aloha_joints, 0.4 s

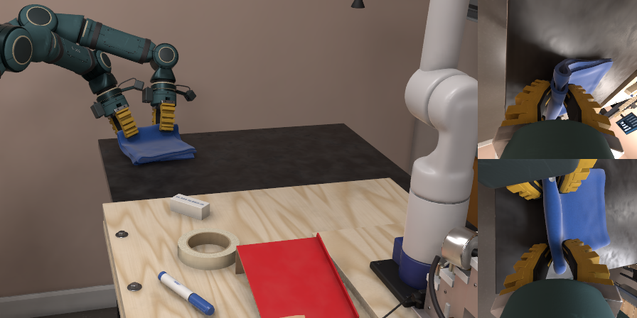R joints -55 80 -13 51 -33 71 46, 549 267 21, 37 -36 -86, 22 -86 46, 18. L joints 34 57 36 62 -22 76 -171, 644 286 21, -10 -49 -87, 21 -86 46, 18. Torso joints 130. Camera 366 -1428 629, 26 89 -37, 96 -27 3
[0.591, 0.989, 0.622, 1.089, -0.383, 1.326, -2.990, 0.21, -0.964, 1.396, -0.224, 0.898, -0.573, 1.240, 0.801, 0.20, 0.130]

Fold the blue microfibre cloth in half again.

[0.592, 0.983, 0.624, 1.087, -0.381, 1.335, -2.991, 0.31, -0.967, 1.389, -0.224, 0.899, -0.571, 1.247, 0.799, 0.32, 0.130]
